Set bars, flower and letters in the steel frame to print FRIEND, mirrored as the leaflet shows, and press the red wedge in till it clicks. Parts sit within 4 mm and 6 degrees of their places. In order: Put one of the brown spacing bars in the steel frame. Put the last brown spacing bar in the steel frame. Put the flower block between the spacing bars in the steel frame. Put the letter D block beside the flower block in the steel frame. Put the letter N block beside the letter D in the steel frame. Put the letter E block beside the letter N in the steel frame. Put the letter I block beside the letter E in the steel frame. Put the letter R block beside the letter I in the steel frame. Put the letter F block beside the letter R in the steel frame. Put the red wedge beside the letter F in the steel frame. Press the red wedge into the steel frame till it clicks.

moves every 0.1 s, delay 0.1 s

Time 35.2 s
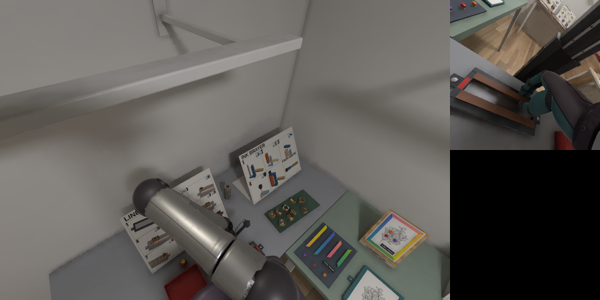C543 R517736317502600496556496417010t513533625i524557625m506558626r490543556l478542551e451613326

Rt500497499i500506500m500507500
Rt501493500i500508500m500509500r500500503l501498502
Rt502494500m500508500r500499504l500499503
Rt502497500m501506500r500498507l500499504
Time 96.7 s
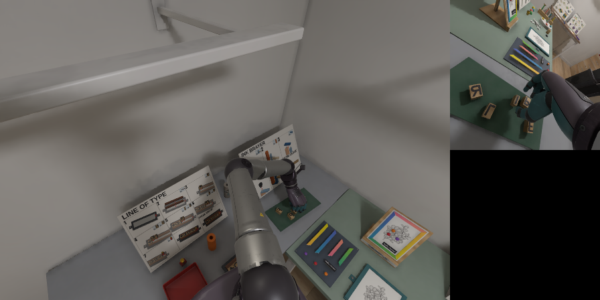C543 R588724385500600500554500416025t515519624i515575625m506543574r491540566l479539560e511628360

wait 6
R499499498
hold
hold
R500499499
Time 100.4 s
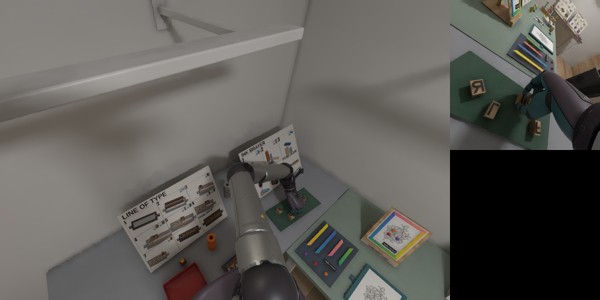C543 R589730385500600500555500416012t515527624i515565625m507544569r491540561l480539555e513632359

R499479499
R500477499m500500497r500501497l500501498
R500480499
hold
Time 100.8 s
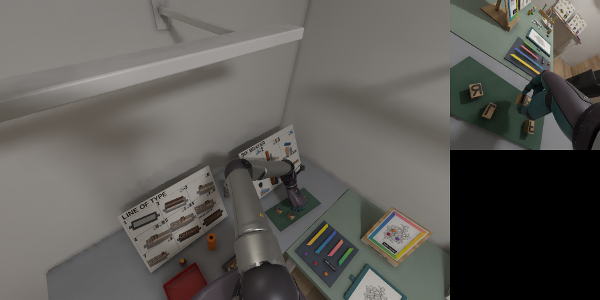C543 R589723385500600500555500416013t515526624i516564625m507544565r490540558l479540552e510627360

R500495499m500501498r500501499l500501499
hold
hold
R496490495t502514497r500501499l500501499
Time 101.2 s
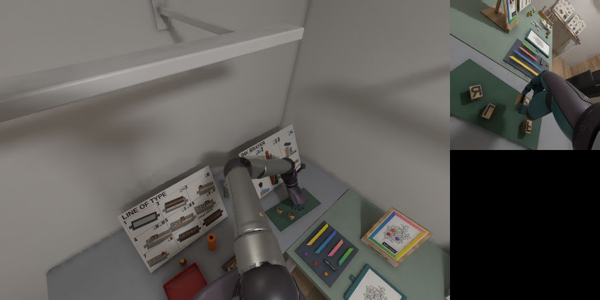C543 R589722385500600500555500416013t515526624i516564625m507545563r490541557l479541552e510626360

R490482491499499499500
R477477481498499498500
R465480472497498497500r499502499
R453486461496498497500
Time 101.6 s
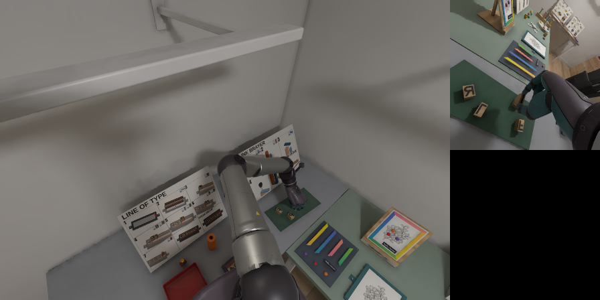C543 R582716380501600498556498417013t516526624i516564625m507545563r490542556l478542551e500621358

R445491454495498497500
R441496450495498497500
R439499449495498497500
R438500448495498497500e441489466
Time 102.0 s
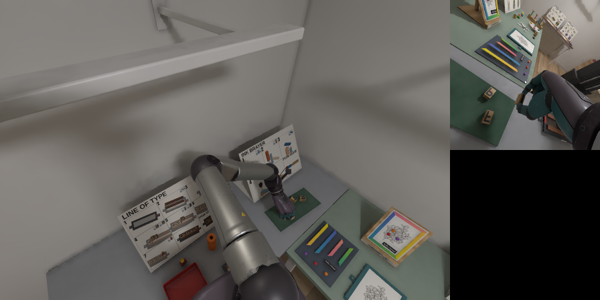C543 R564714364505600493558492419013t516527624i516564625m507545563r490543556l478542551e479616350

R438500448495499497500
R439500449495499497500
R440502450495498497500
R443505453495498497500
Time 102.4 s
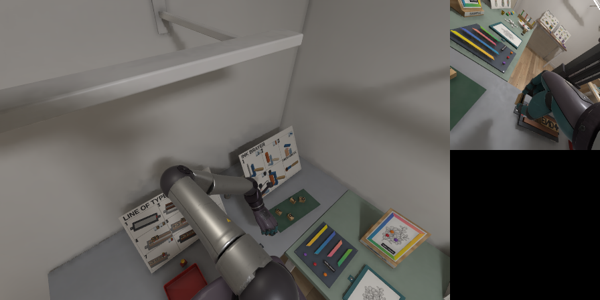C543 R545717349509599489559486420013t516527624i516564625m507545563r490543556l478542551e465616340

R447509456495498497500
R457516464495499497500
R468522472496499498500
R482522483
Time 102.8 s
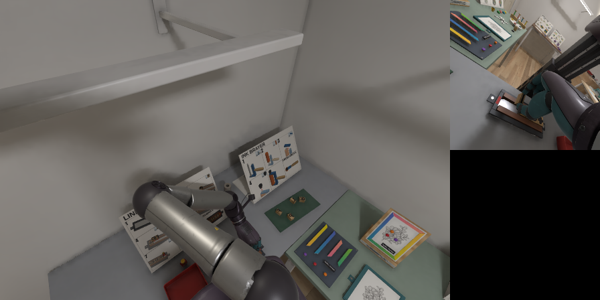C543 R528720335513598484560479423013t516527624i516564625m507545563r490543556l478542551e451615325

R492519492
R498512498
hold
hold
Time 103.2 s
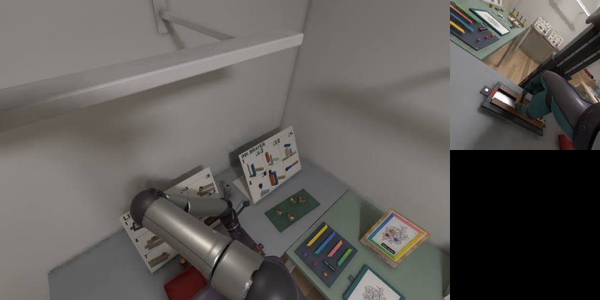C543 R525726331514597482560477423013t516527624i516564625m507545563r490543556l478542551e448620322

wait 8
R502500500
hold
hold
R502504499499499501500
R502508499498499501500
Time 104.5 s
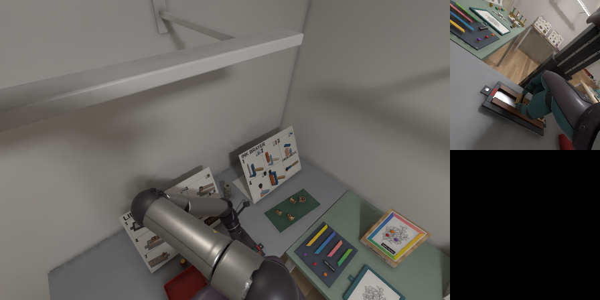C543 R525726331514597482560478423013t516527624i516564625m507545563r490543556l478542551e449620323

R502510499498499501500
R501509500
R499506498
R497503498
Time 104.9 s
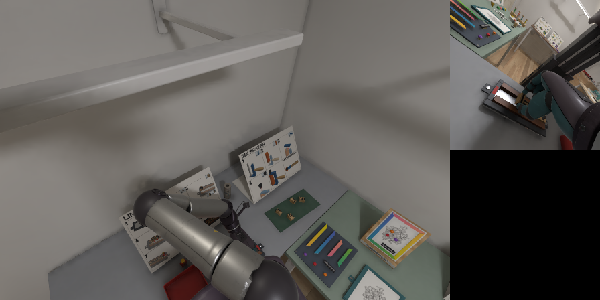C543 R525729331513597481561477424013t516527624i516564625m507545563r490543556l478542551e450623324

R497501498
R498500499501500501500
R500500498504500504500
R502501497509500508500
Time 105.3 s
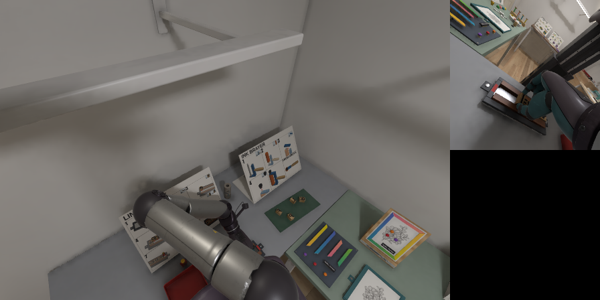C543 R524730331513597481561477424013t516527624i516564625m507545563r490543556l478542551e449623323

R504504495513500511500
R505506495515500511500
R505505496511500508500
R503503498t500510498i501490498
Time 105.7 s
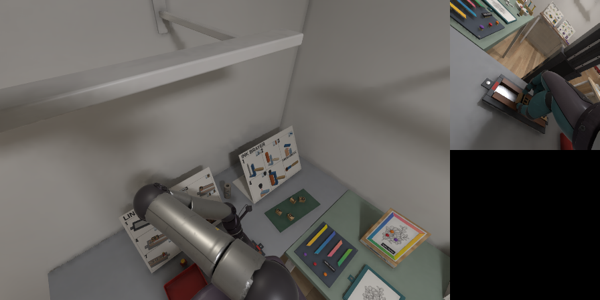C543 R524732330502600493563493422013t516527624i516565625m507545563r490543556l478542551e451617326

Rt500503499i500497499
Rt500499500i500501500
Rt500497500i500503500
Rt500495500i500505500
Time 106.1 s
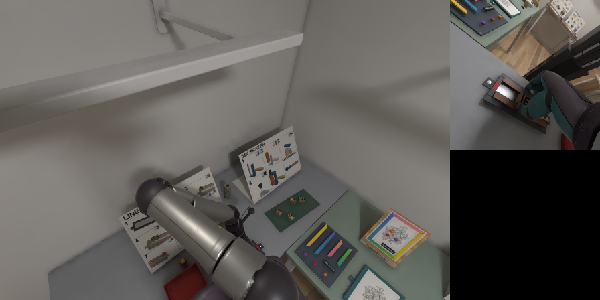C543 R524732330499600498563499422014t516526624i515566625m507545563r490543556l478542551e452614327

Rt500494500i500506500m500499505r500498504l500498504
Rt500494500i500506500m500500506l500499503
Ri500503500m500500507r500498507l501498506
Rt499500500m500500506l501499503
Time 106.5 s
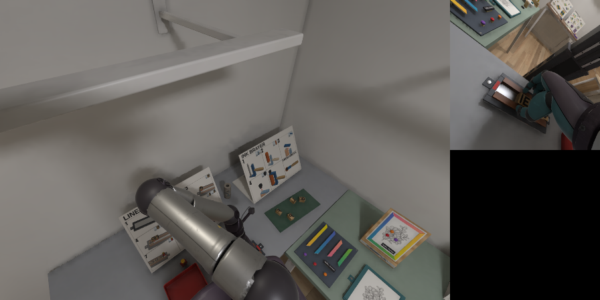C543 R524732330499600498563499422022t516521624i515572625m507544567r490542559l478540553e452614327

R502498499m500499505r500500504l500500502
R502496499r500500502l500500502
Rt500501500r500500502
Rr500500502
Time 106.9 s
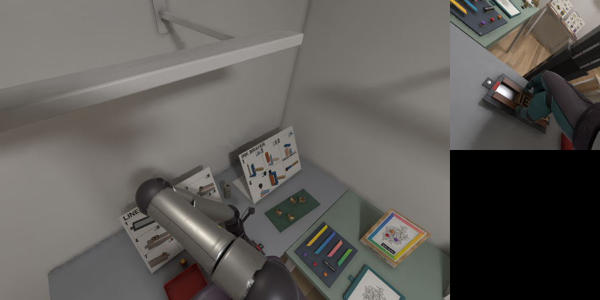C543 R524732330499600498563499422023t515520624i515573625m507543573r490541564l478540557e452614327

R501499500l500500502
Rr500499501
hold
R501498499
R501492499l501500500
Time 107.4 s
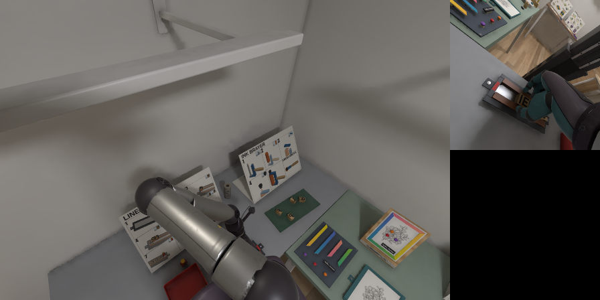C543 R524731330499600498563499422022t515521624i515573625m507543574r490540566l478539559e452614327

R501483500
R504476502500503501500
R507472505499507501500t500498500i500502500
R514474510498513502500
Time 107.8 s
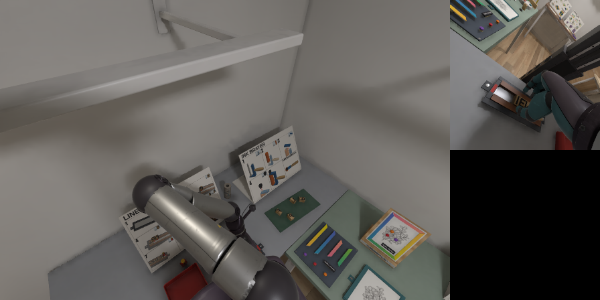C543 R525726330499600498561499421022t515521624i515573625m507543574r490540566l479539559e452610327

R521477517498519503500
R529481524498526505500
R537484530498532506500
R544488537498537507500
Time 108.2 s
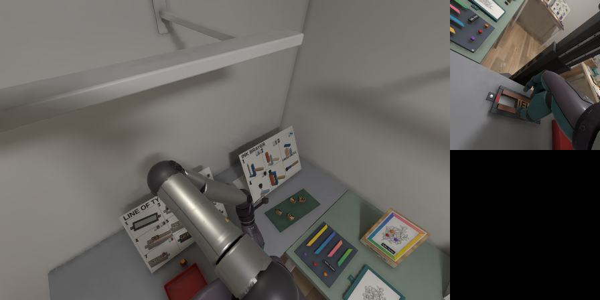C543 R533717338493600497536499407025t515519624i515575625m507543574r490540566l479539559e465605340

R550491542499540508500
R554494545500542509500
R556497546501543509500
R557499547502544509500
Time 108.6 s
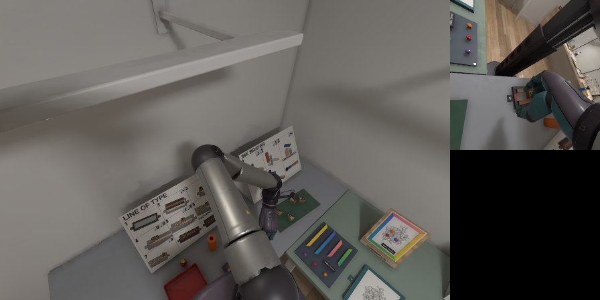C543 R549715353483599502489500401025t515519624i515575625m507543574r490540566l479539559e495607356

R558499548503544508500
R558500549504544508500
R558500549506543507500
R557500548507544506500
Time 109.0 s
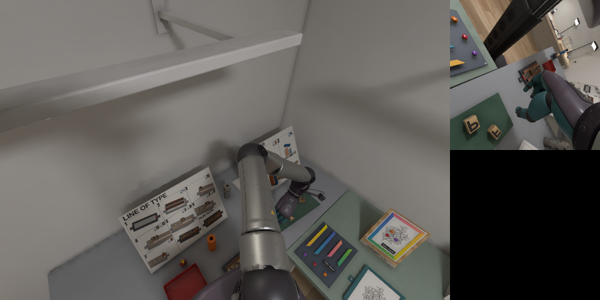C543 R569715370478597515441499419025t515519624i515575625m507543574r490540566l479539559e528612360

R556500548508544505500
R554500547508544505500
R551502546509544504500
R546505543509542503500
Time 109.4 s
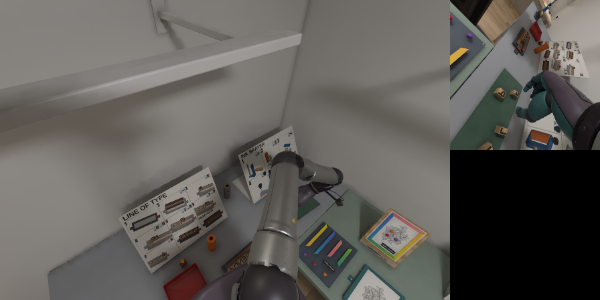C543 R585715385484594530412499453025t515519624i515575625m507543574r490540566l479539559e548616356

R541509539509541501500
R534512533508536500500
R527515527507531500500
R519517521506524499500
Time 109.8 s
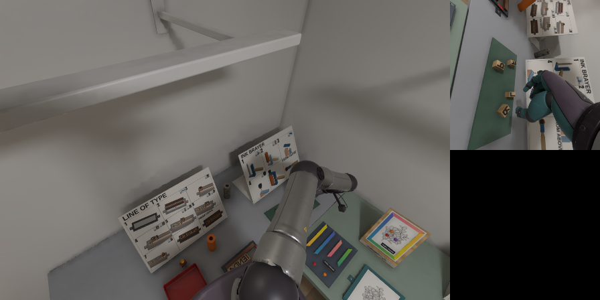C543 R600718398499591542400500497025t515519624i515575625m507543574r490540566l479539559e562620350

R513519515505518499500
R507519509503511499500
R503517505502506499500
R500512502
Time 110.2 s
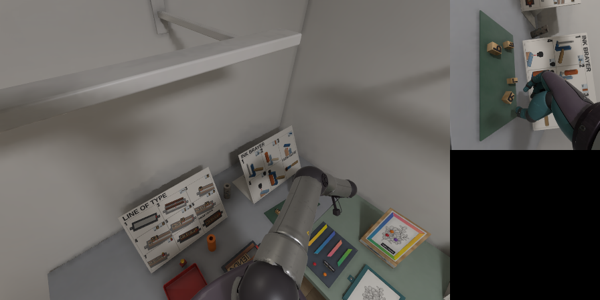C543 R606724404508589545401500517025t515519624i515575625m507543574r490540566l479539559e566624348

hold
hold
hold
hold
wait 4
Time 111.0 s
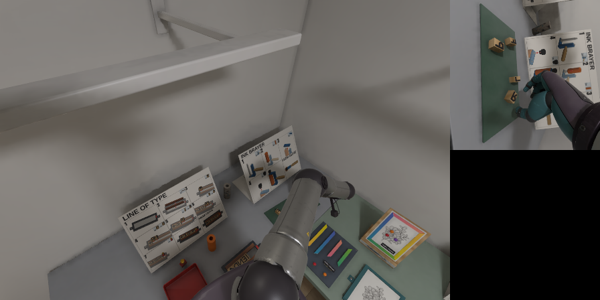C543 R605727404509588546402500518025t515519624i515575625m507543574r490540566l479539559e566627347

R498498498
hold
hold
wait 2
R500491499
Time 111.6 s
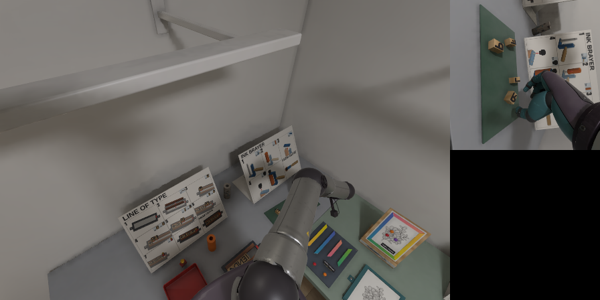C543 R605727404509588546402500518025t515519624i515575625m507543574r490540566l479539559e566626348

R500483499
R499483499499504500500
R499491499498509501500
R498498499495516501500
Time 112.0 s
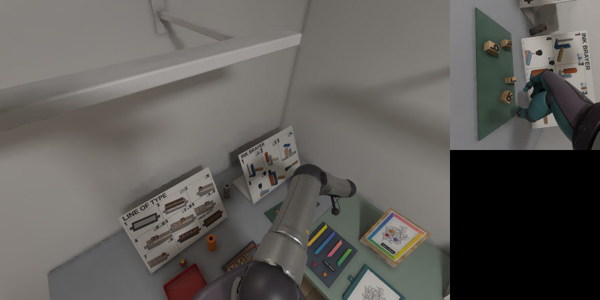C543 R605722404510589545403500522025t515519624i515575625m507543574r490540566l479539559e564622349

R499500500493522502500
R498500501492529504500
R498499501491535505500
R498499501490540507500
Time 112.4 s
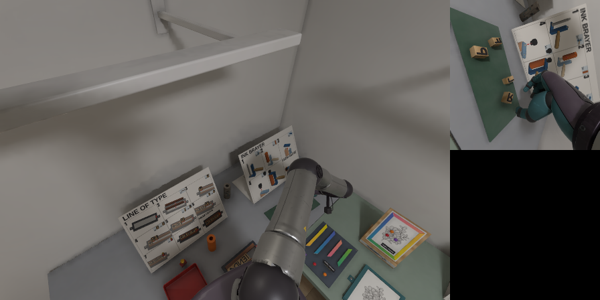C543 R605723404517592534411500546025t515519624i515575625m507543574r490540566l479539559e561618351

R499498501490543508500
R499499501491544510500
R500499501492544511500
R501499501494544512500
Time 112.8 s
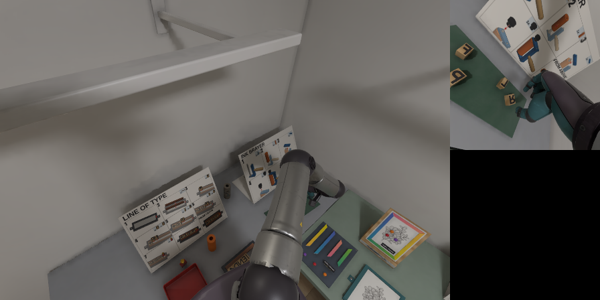C543 R605723404519598511450500587025t515519624i515575625m507543574r490540566l479539559e553611354

R501498500496544513500
R501498499498545514500
R501498499499545514500
R501499499501544514500
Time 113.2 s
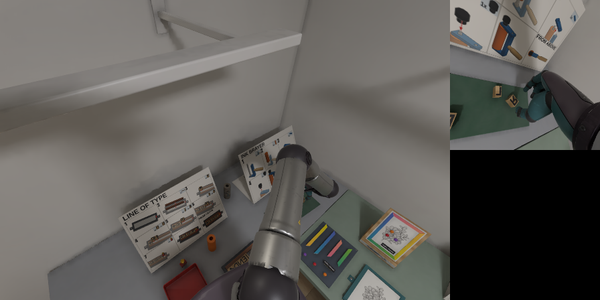C543 R605723404507600501494500600025t515519624i515575625m507543574r490540566l479539559e551608355

R501499499503544513500
R502499498505544512500
R501499497506544512500
R501499496507544511500
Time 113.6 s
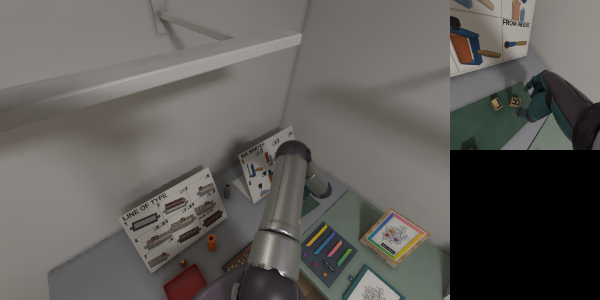C543 R605723404492600505545499589025t515519624i515575625m507543574r490540566l479539559e549604355

R500500496509544510500
R499501496510544509500e470505510
R498501496512544507500
R498501496512544506500
